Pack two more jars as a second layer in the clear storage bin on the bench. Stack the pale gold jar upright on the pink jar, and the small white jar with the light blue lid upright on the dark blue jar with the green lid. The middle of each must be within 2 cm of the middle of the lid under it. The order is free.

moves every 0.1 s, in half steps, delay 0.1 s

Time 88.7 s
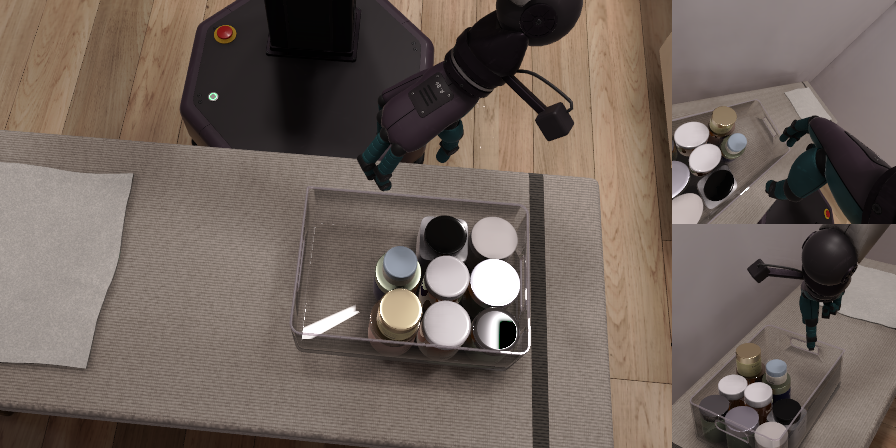C566 R526677348500600500408500461062t515508625i523585625m506585626r490540567l479539560e501564403

R499490526
R499492516
R500496510
hold
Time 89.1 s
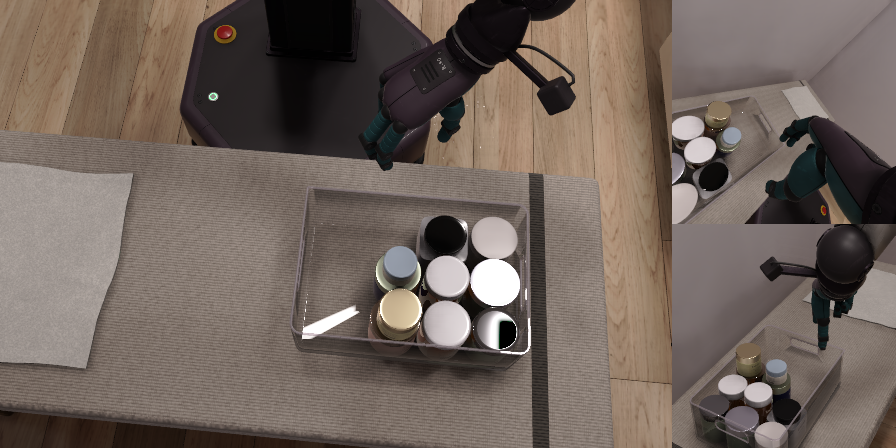C566 R526675353500600500408500461062t515508625i523585625m506585626r490540567l479539560e501562407

hold
R498498501
hold
hold
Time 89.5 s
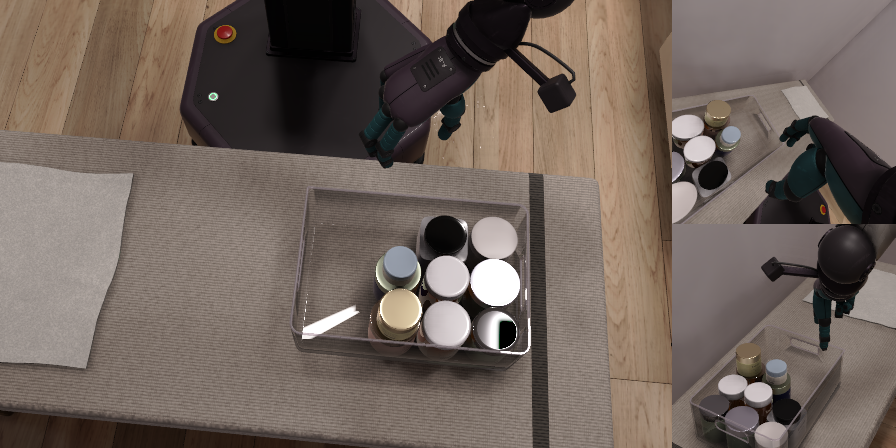C566 R527675354500600500408500461062t515508625i523585625m506585626r490540567l479539560e501562407

hold
hold
hold
hold
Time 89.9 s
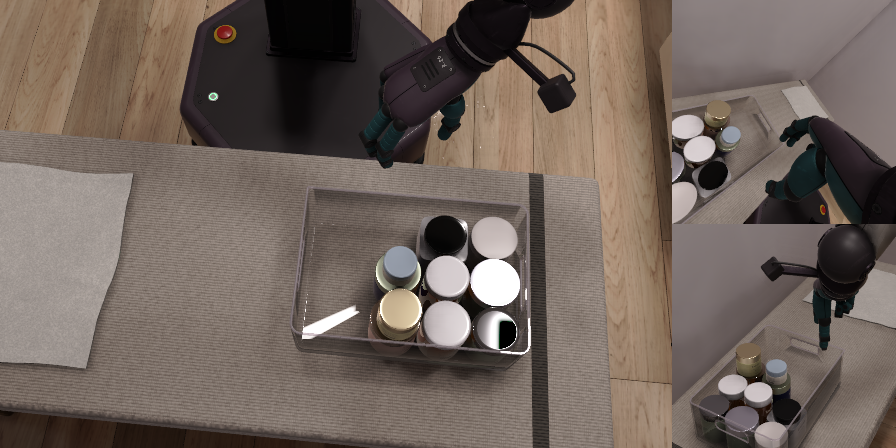C566 R526674354500600500408500461062t515508625i523585625m506585626r490540567l479539560e501562407

hold
hold
hold
hold
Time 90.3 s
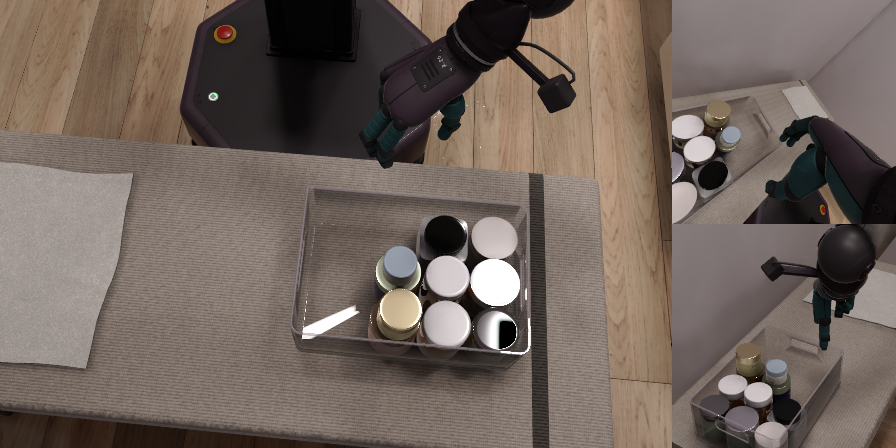C566 R526674354500600500408500461062t515508625i523585625m506585626r490540567l479539560e501562407

done
